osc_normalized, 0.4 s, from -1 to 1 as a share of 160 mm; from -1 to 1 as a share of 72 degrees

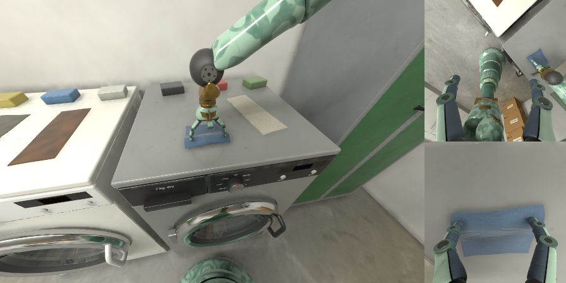R 254 -307 26, 0 1 -100, 71 70 0, 80, tips 0 -45 96, 0 45 97. L 357 -36 407, 0 0 -100, 0 -100 0, 83, tips 0 50 96, 0 -49 97. Head -55 43. Camera 78 -70 283, 41 -60 -68, -82 -57 0

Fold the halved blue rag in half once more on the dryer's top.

[-0.038, 0.038, 0.458, 0.000, 0.000, 0.000, -1.00, 0.000, -0.030, -0.001, 0.000, 0.026, 0.000, 0.000, 0.000, 0.000, 0.000, 0.000, 0.000, -1.00, 0.000, 0.000, 0.000, 0.000, 0.000, 0.000, 0.000, 0.000]
